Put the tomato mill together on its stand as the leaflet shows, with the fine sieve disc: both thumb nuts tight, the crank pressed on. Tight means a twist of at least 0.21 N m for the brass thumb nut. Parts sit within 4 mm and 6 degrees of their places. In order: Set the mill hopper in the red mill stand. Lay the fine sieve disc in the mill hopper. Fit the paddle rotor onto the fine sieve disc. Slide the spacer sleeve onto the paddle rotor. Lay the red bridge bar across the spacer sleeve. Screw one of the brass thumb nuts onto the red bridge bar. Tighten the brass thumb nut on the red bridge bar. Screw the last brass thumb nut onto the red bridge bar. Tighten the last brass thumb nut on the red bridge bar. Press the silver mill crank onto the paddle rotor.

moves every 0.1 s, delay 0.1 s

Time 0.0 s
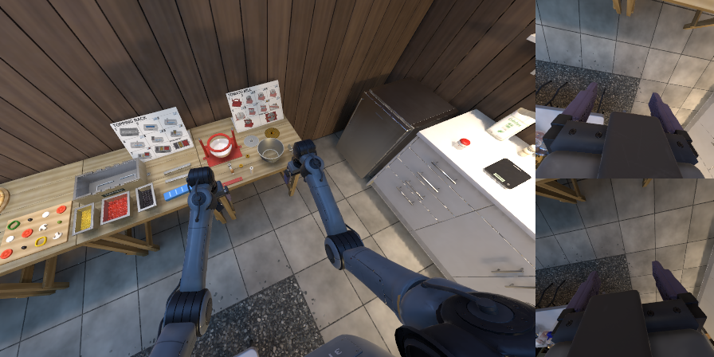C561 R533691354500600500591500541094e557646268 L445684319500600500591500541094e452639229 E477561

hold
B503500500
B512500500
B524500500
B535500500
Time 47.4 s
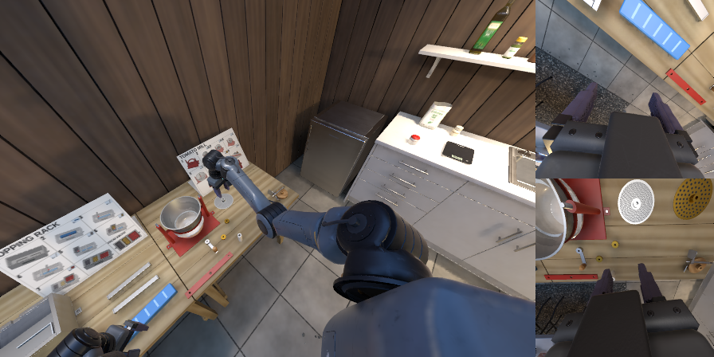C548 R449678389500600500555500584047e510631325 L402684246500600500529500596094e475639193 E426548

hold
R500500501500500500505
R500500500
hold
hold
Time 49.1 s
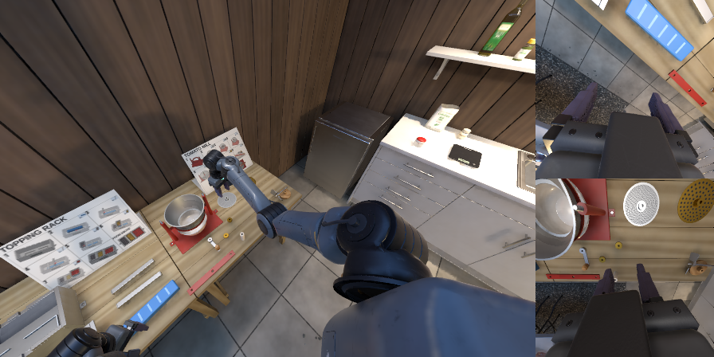C548 R448678388500600500554500584042e509632324 L402684244500600500527500596094e475639192 E426548

B500500561
B500500567
B500500567
B500500562
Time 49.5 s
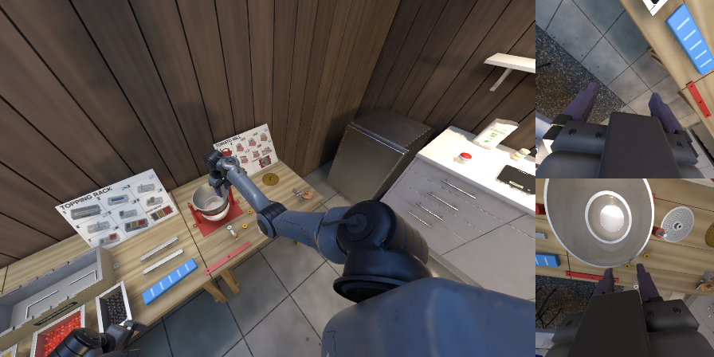C548 R438682384500600500553500585042e500636321 L394689240500600500527500596094e468644188 E426548

B500500554
B500500542
B500500527
B500500512
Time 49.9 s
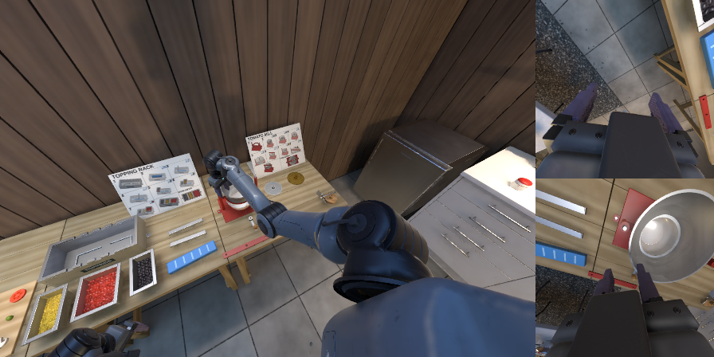C548 R443680390501600500553500585042e505633327 L399686245500600500526500597094e473641194 E426548

hold
hold
hold
hold
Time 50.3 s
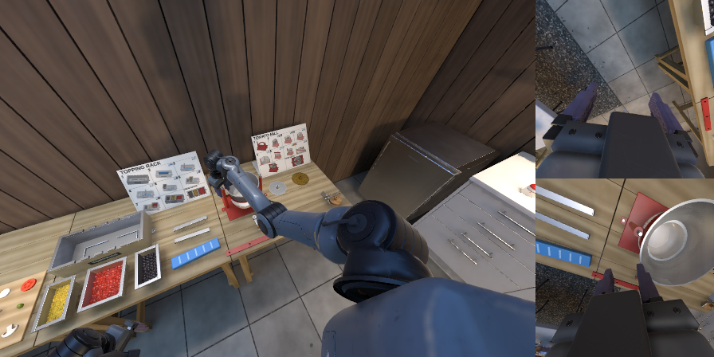C548 R445679391500600500554500584042e506633327 L400686247500600500527500596094e473641195 E426548

hold
hold
hold
R505499504500502500500e499496504
R510497508500503500500
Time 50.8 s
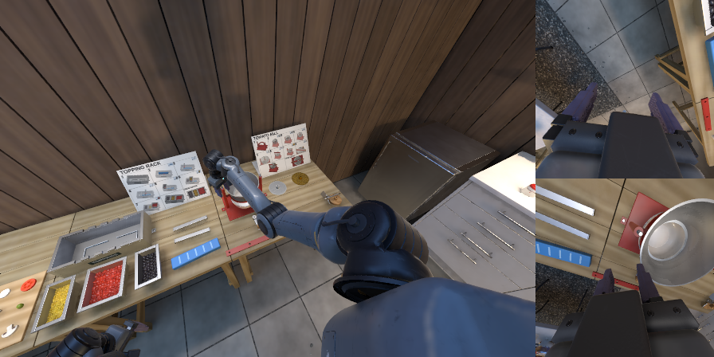C548 R445680391500600500554500584042e506633327 L400686247500600500527500596094e473641195 E426548

R516496513500505500500
R521496515500507500500
R525494520500509500500e507497510
R529493524500510500500
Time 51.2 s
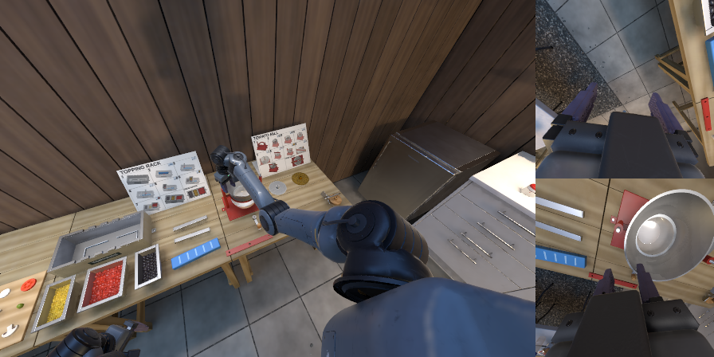C548 R455677399500600500563500578042e509632331 L400686247500600500527500596094e473641195 E426548

R531493526500511500500
R532494526500511500500
R532494525500511500500
R532494525500511500500
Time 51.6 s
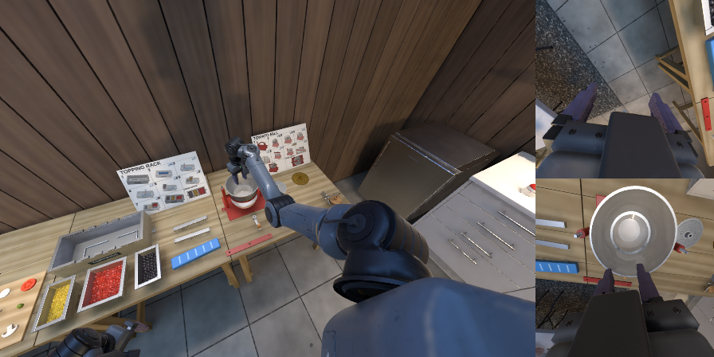C548 R469674410500600500575500566042e514631336 L400686247500600500527500596094e473641195 E426548

R532495525500511500500
R531495524500510500500
R532495524500511500500
R532495525500511499500
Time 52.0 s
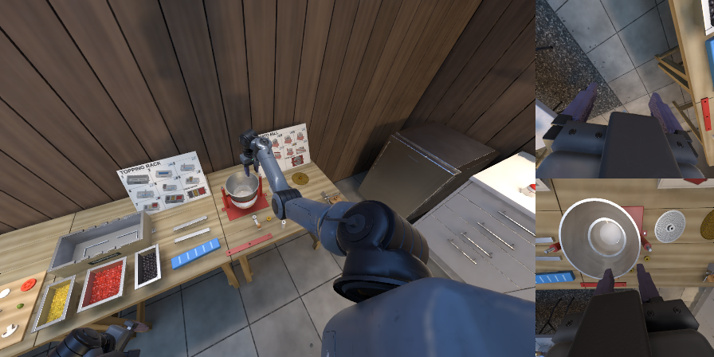C548 R481672420500600500584501554042e518629341 L400686247500600500527500596094e473641195 E426548

R533495524500511499500
R533496523501510500500
R532498523501510500500
R532499524500511500500
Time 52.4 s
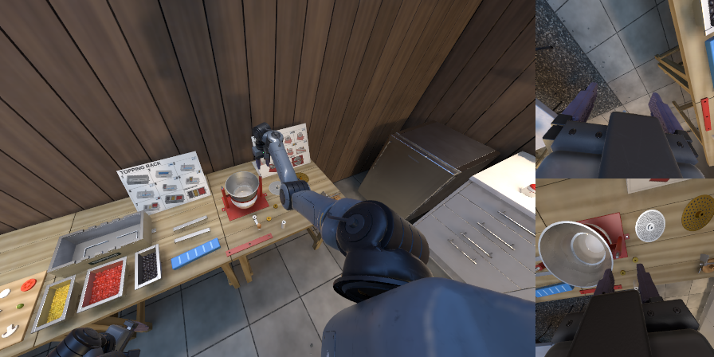C548 R496671431500600500592500539042e525625347 L400686247500600500527500596094e473641195 E426548

R532498525500511500500
R531498524500510500500
R528499521501509500500
R523499517501507500500
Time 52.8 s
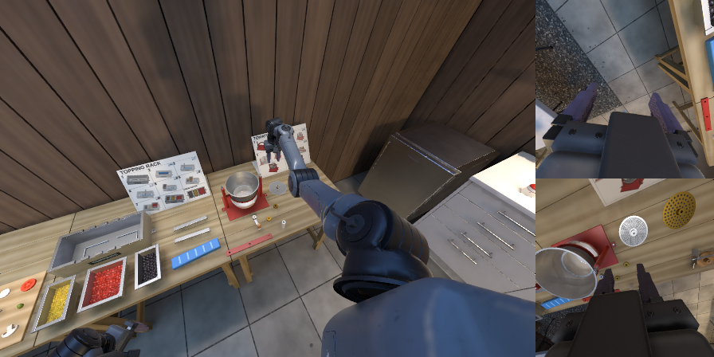C548 R510670442500600499597500524042e532618355 L400686247500600500527500596094e473641195 E426548

R517500512500505500500
R512499509500504500500
R506499505
hold
